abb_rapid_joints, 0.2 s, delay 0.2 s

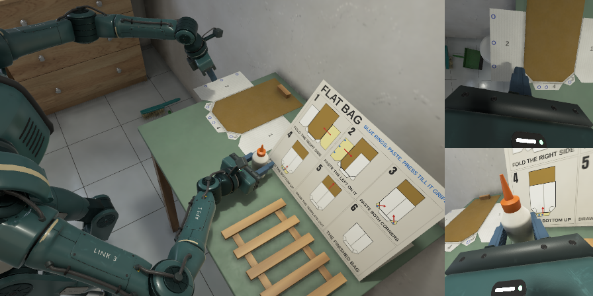R joints 50 42 -82 88 -35 -37 -73, 637 -188 56, 96 18 -21, 18 -98 0, 45. L joints 76 24 -78 61 66 -70 -152, 667 164 98, 37 -6 -93, -17 -99 0, 0. Torso joints 388. Base. Camera 239 -613 837, 32 53 -79, 86 -51 1
T_ROB_R: MoveAbsJ [50.5,42.2,-82.3,87.5,-35.4,-37.4,-72.8], vmax, fine, tool0;
T_ROB_R: g_MoveTo 44.7;
T_ROB_L: MoveAbsJ [76.3,23.9,-77.9,61.0,65.6,-69.6,-151.9], vmax, fine, tool0;
T_ROB_L: g_MoveTo 0.0;
Set_torso [388.4];
Set_base [0.0,0.0,0.0];

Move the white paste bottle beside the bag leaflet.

T_ROB_R: g_MoveTo 74.7;
